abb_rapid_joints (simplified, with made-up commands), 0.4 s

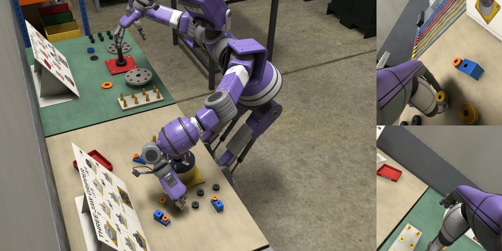R joints 132 48 -52 125 -94 115 -109, 422 -156 331, 0 0 -100, 100 0 0, 96, tips 15 -12 123, 21 106 124, 4 106 125, -13 107 122. L joints 129 50 -125 61 78 -91 107, 515 519 19, -24 -4 -97, 17 -98 0, 11, tips 16 -29 124, 16 -65 125, 6 -45 63, -11 -43 55. Torso joints 359. Base. Camera 888 1447 1211, -32 -70 -64, -90 43 -2
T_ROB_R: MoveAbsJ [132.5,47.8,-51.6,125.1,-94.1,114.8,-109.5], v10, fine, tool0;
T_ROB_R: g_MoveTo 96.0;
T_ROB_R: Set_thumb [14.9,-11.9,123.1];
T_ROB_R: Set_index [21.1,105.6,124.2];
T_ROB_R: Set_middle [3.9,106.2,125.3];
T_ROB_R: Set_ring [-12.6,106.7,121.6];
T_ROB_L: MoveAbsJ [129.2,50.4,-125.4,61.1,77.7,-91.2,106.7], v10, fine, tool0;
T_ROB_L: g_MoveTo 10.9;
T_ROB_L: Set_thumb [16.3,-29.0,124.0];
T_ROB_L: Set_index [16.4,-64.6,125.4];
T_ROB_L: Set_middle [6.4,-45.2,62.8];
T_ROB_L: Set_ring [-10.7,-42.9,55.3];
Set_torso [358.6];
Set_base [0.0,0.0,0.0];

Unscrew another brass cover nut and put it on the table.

T_ROB_L: MoveAbsJ [129.1,50.4,-125.4,61.1,77.7,-91.1,106.7], v10, fine, tool0;
T_ROB_L: g_MoveTo 15.3;
T_ROB_L: Set_thumb [15.8,-25.6,124.3];
T_ROB_L: Set_index [17.0,-67.6,125.7];
T_ROB_L: Set_middle [6.5,-44.4,63.4];
T_ROB_L: Set_ring [-10.2,-42.5,55.5];
Set_base [-0.1,0.0,0.0];
